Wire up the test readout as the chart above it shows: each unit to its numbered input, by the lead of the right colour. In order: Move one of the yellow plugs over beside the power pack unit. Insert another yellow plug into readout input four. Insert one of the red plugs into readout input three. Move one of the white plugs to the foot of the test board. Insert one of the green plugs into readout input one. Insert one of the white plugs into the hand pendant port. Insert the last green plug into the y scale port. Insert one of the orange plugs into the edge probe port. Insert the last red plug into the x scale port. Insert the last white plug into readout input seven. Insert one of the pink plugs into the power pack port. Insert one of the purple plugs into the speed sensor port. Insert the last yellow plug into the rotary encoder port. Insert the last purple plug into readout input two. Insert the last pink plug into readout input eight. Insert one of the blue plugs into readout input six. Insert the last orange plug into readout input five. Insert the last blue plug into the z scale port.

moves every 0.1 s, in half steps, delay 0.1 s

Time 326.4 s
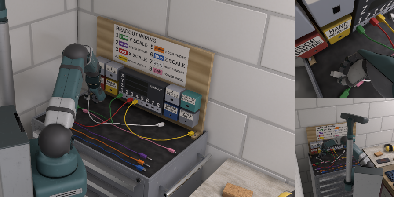C529 R451776735448571547575565486005t511522625i524545619m505540564e448674636

R516502486489530509500
R516502486489532509500
R516502486489532509500
R518504486491532507500
R518506488491532507500
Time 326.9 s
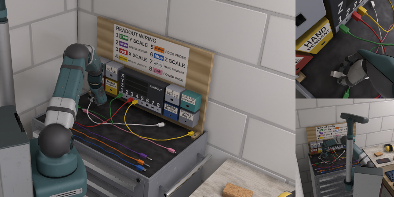C529 R457777731458572556559568457005t511522625i524545619m505540564e449675636

R517508490493534507500
R519510492495532505500
R517518494498524504500
R512522499500514502500
R506516501500506500500
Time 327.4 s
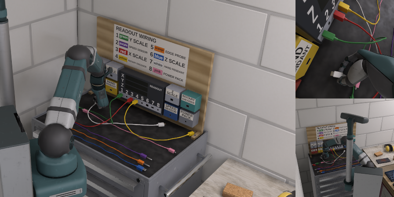C529 R461781730470573562544568441005t511523625i524545619m505540564e450677638

R502506500500502500500
hold
R500498498
Rt500493499i498497499
Rt499489500i497495498
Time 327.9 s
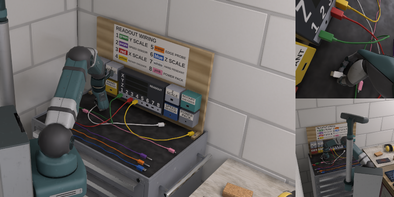C529 R461781730470573562543568441008t511519625i523544618m505540564e451678638

Rt499487500i497495497
Rt500487499i497495496
Rt499487498i499499499
Ri501502501
R500500500t499498499i501504502
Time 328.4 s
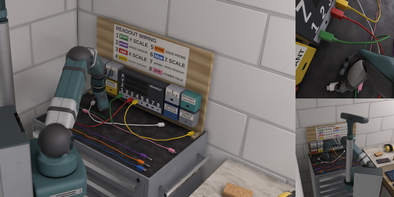C529 R461781730470573562543568441024t509501624i521540616m505540564e451678638

Rt500504500i501503502
Rt501506500
Ri500501501
hold
hold
R494482497502496500500
